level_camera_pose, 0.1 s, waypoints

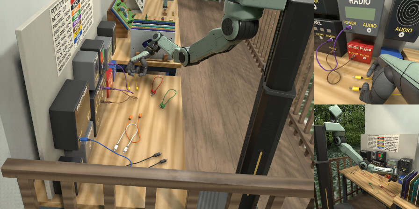R -73 895 1679, -1 88 -48, -100 4 9, 11, tips 22 35 129, 23 78 131, 8 53 90, -14 48 80. Base. Camera 964, 3 54 84, 100 -6 0
R482724670499588452400504509011t500500500i500500500m500500500r500500500 B500500500

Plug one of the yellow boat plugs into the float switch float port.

R483725671500587451400501501012t500499500r500500499
